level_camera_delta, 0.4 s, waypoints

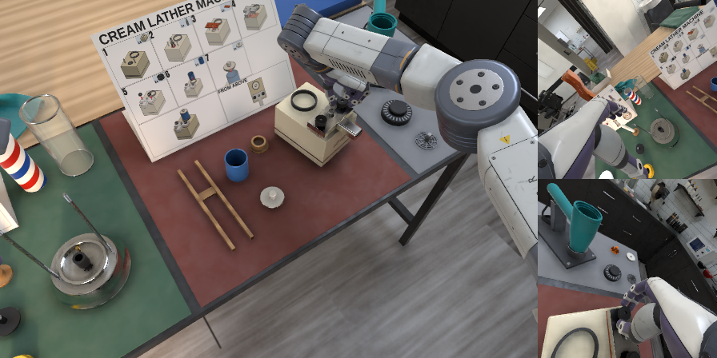R 160 657 629, 0 100 0, 99 0 15, 23, tips 15 28 124, 24 66 125, 6 66 125, -10 43 56, -22 42 51. L -310 385 202, 0 100 0, 54 0 -84, 96, tips 15 12 123, 21 -106 124, 4 -106 125, -13 -107 122, -28 -104 102. Camera 794, 0 84 54, 100 0 0

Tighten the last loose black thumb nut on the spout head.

R501492500500471500501t500499500i500501500m500501500r500499502l500499501 L500500500
